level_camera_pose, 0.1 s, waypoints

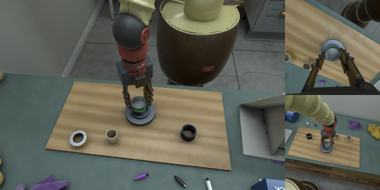R -40 551 389, 0 100 0, 93 0 37, 51. Camera 633, -4 80 60, 100 5 0
R490638347500600500593500537051

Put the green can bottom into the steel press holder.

R490638347500600500593500537041
